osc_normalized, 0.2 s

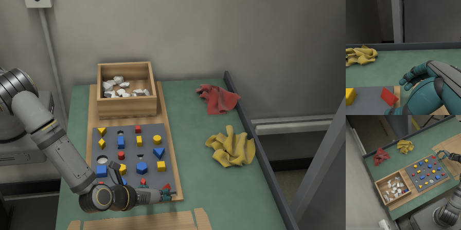R 504 -280 76, 30 66 -69, 92 -39 3, 45, tips 13 10 105, 17 68 105, 3 68 105. Base. Camera 421 -851 897, 15 72 -67, 99 -16 5

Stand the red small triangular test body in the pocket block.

[0.001, -0.011, -0.019, 0.159, 0.027, -0.135, -0.12, 0.000, 0.000, 0.000, 0.000, 0.000, 0.000, 0.000, 0.000, 0.000, 0.000, 0.000, 0.000]
